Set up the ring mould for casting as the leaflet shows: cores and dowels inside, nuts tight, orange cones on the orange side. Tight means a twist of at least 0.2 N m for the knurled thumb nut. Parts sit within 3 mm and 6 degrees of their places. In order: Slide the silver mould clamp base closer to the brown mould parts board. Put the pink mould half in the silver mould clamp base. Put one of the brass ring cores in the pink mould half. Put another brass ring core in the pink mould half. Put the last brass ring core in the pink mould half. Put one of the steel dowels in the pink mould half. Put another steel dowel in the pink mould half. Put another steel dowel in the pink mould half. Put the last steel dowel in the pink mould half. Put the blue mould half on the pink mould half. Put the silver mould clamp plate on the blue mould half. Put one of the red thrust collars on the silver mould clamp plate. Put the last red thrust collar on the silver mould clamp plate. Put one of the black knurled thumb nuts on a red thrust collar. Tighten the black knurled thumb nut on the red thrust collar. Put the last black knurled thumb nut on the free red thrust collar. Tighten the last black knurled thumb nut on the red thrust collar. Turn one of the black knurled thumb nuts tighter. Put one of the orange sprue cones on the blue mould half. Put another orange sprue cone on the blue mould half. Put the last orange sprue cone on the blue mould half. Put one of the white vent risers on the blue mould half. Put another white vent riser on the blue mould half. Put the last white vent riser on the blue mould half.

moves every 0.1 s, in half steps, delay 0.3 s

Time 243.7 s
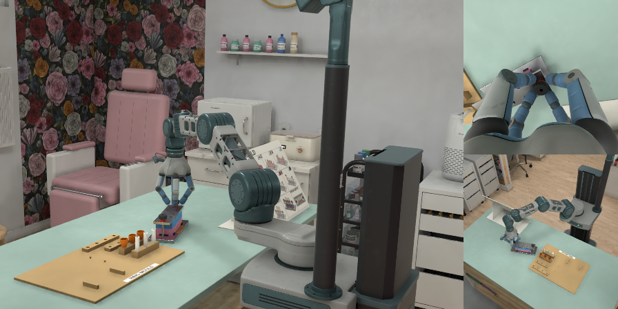C511 R453644753500600501597500524032t500475658i526500658m500526658r474500658e489569692

R503500499500386500500
R500500500498386499500
R500502500498386499500
R500502500500386500500
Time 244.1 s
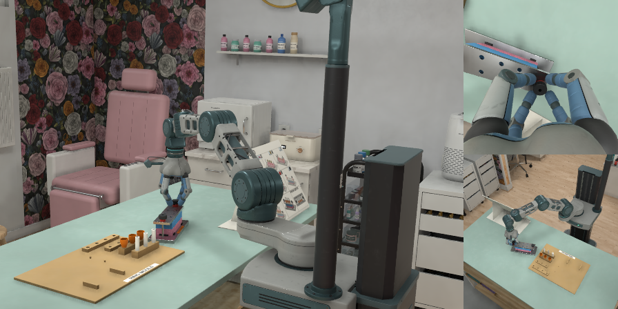C511 R452644753500600501546500589032t500475658i526500658m500526658r474500658e491567692

R500500500500384500500
R500498500500384500500
R500500500500386500500
R500500500500386500500
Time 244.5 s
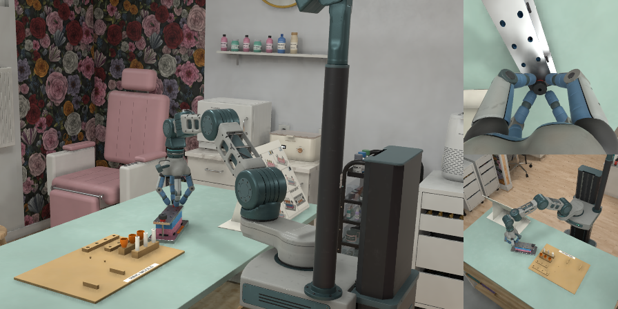C511 R452644753500600500464500593032t500475658i526500658m500526658r474500658e492566694

R500500500500386500500
R500500500500386500500
R500498500500386500500
R500498500500384500500
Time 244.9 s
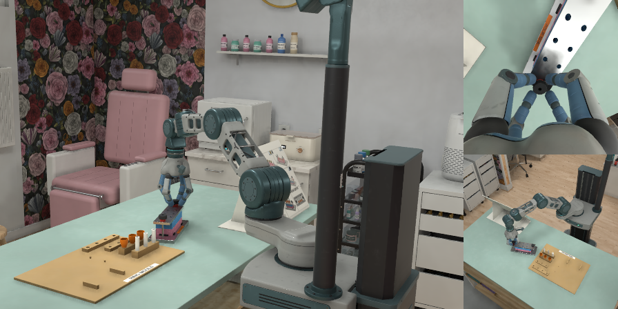C511 R452644753500600500406500535032t500475658i526500658m500526658r474500658e494565695

R500500500500384500500
R500500500500386500500
R500500500500386500500
R500500500500386500500
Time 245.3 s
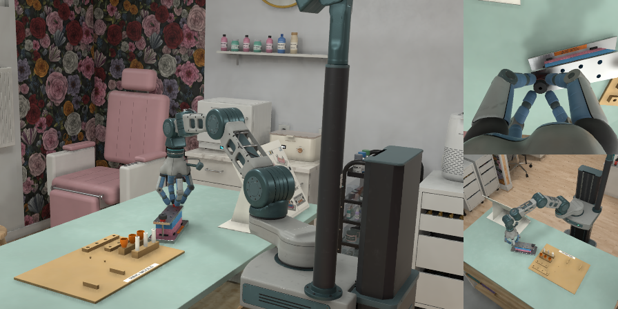C511 R452644753500600499412500453032t500475658i526500658m500526658r474500658e496566697

R500500500500386500500
R500500500502384501500
R500500500502402501500
R500500500500446500500
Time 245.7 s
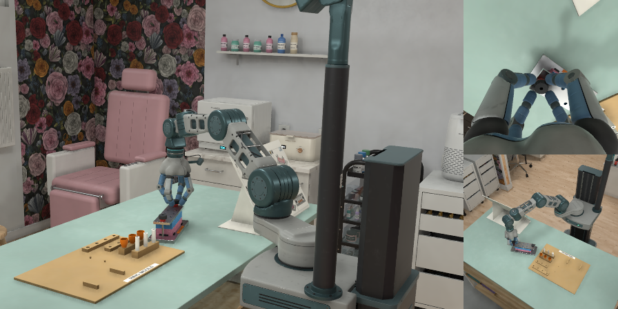C511 R453644753501600500477500403032t500475658i526500658m500526658r474500658e498567698

hold
hold
hold
Rt500506500i494500500m500495500r505500500
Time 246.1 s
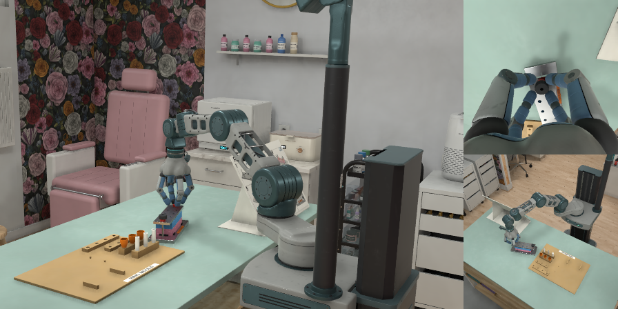C511 R453644753500600501541500409032t500475658i526500658m500526658r474500658e499567699

hold
Rt500506500i494500500m500495500r506500500
Rt500506500i500500499m500499500r506500500
Rt500501500r506500500
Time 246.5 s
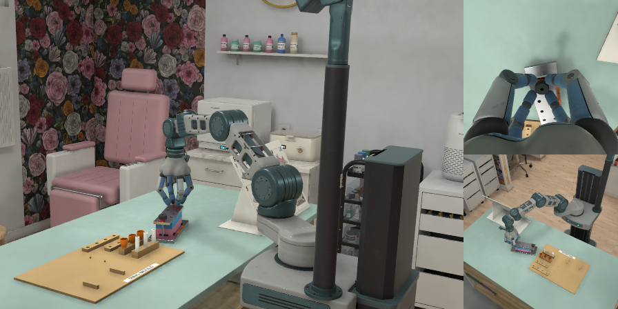C511 R453644753500600500542500409030t500476658i525500658m500525658r475500658e499567699

Rt500505497i490500496m500492496r506500497
Rt500509495i482500493m500484493r512500493
Rt500511495i480500492m500482492r514500492
R500498500500516500500t500510495
R500498500500560500500
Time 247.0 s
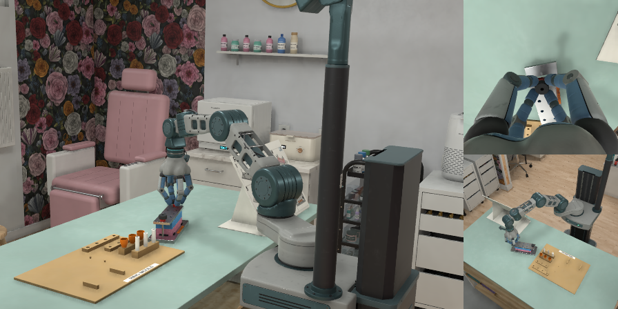C511 R453644753500600500542500409022t500481658i522500658m500522658r481500658e499567699

R500500500500598500500
R501498498500614500500t500511494i480500490m501482491r516500491
R499498497500616500500t500513494i478500489m501480490r518500490
R499500497500614500500t500514493i476500488m501478489r520500489
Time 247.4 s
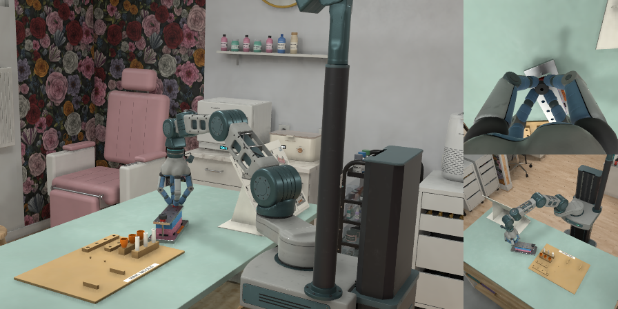C511 R453644753501600500514500401021t500482657i521500658m500522658r482500657e498567699

R499500497500614500500m501478489
R499500497500614500500m501479489
R496500499500614500500m501479489
R496500499500616500500
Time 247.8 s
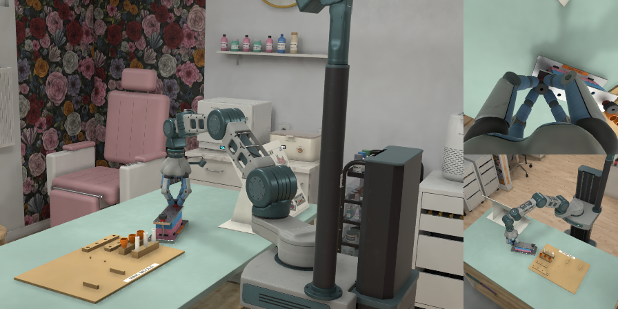C511 R453644753500600500435500424020t500482657i521500658m500521657r482500657e497566697

R496498499500616500500
R496498499500614500500
R494498498500614500500
R494498500502614501500
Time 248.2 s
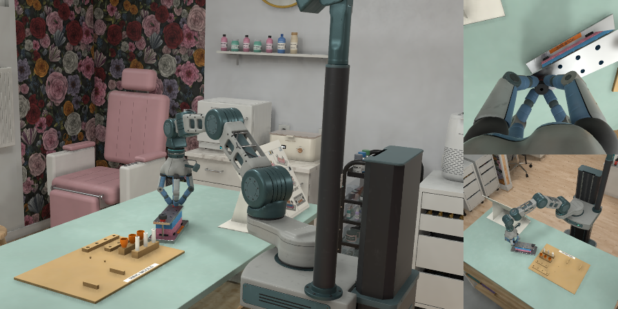C511 R453644753500600499400500499020t500482657i521500658m500521657r482500657e495566696

R496498501502614501500
R496498501502614501500
R495500502500614500500
R495500502500614500500
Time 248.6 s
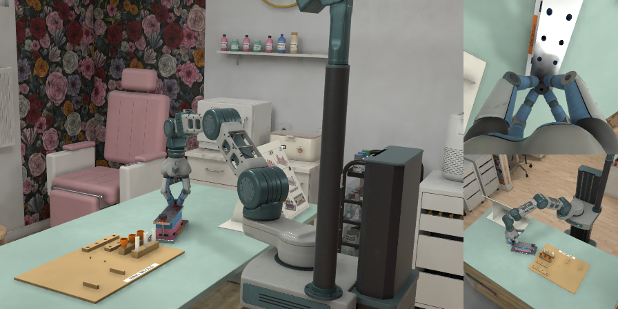C511 R453644753500600499433501574020t500482657i521500658m500521657r482500657e493566695

R495498502502616501500
R495500502502616501500
R495500502502614501500
R495500502502614501500
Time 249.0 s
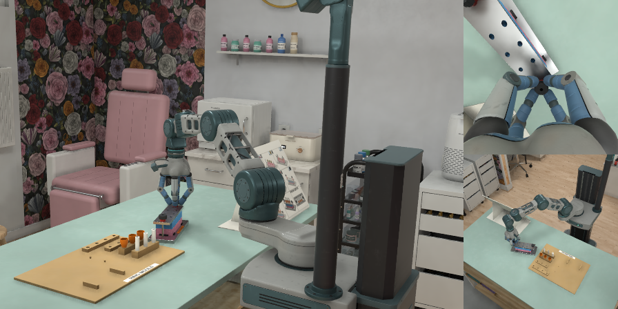C511 R453645753500600499510501599020t500482657i521500658m500521657r481500657e491567693

R497500503500616500500
R497500503500616500500
R497500503500614500500
R499500502502614501500
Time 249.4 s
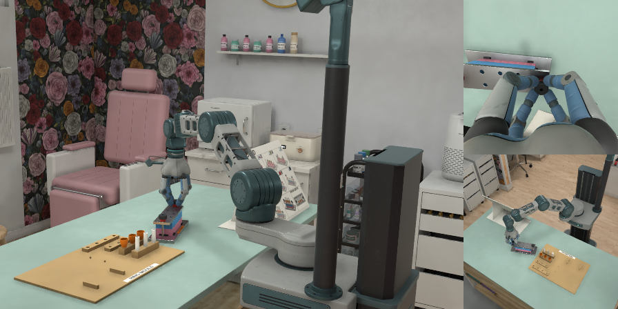C511 R453645753500600500582500558020t500482657i520500658m500521657r481500657e490567692

R499500502502616501500
R499500502500616500500
R499500502500598500500
R499500502500554500500
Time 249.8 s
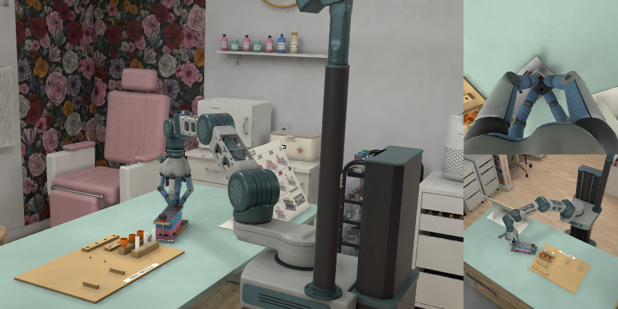C511 R453645753500600501597500477020t500482657i521500658m500521657r481500657e489569691

hold
Rt500513494i478500489m501480490r519500490
Rt500510495i482500491m501484492r516500492
Ri484500492m501485493r514500493
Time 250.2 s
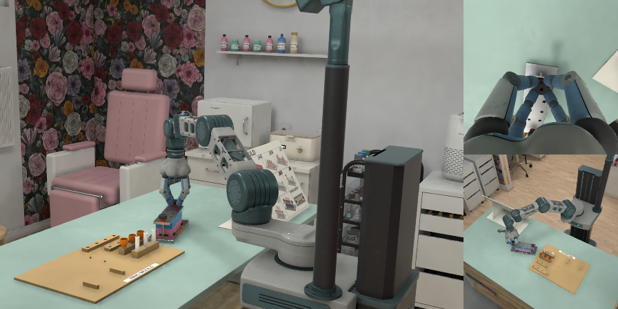C511 R453645753500600500570500429020t500482657i521500658m500521657r481500657e488570691

Rt500504498i493500497m500494497r506500497
Rt500499500i501500500m500501500r499500500
Rt500497500i502500500m500502500r497500500
Rt500495500i504500500m500504500r496500500
Rt500493499i505500499m500505499r494500499
Rt500495500i503500499r495500500
Rt500498500m500500499r497500500
